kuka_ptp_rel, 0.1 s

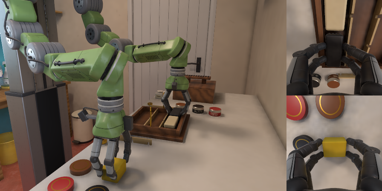R joints 19 3 51 43 140 119 27, 529 -355 32, 0 0 -100, -6 100 0, 54, tips 19 -34 147, 18 36 147, -18 36 147, -18 -34 146. L joints -16 24 30 44 41 -121 60, 597 52 53, 0 0 -100, -100 -6 0, 36, tips 18 25 146, 18 -26 146, -18 -27 146, -18 25 146. Torso joints 836. Base. Camera 763 -740 333, -36 90 -26, 93 37 0

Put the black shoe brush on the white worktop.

R: PTP_REL {A1 -0.01, A2 -0.08, A3 0.27, A4 0.02, A5 -0.18, A6 0.31, A7 -0.17}
R: GRIP(56.7)
R: SET_thumb({thumb_x 0.0, thumb_y -2.0, thumb_z 0.2})
R: SET_index({index_x 0.0, index_y 1.6, index_z 0.2})
R: SET_middle({middle_x 0.0, middle_y 1.6, middle_z 0.2})
R: SET_ring({ring_x 0.0, ring_y -2.0, ring_z 0.2})
L: PTP_REL {A1 0.01, A2 -0.08, A3 0.47, A4 0.01, A5 0.36, A6 -0.62, A7 0.35}
L: GRIP(20.8)
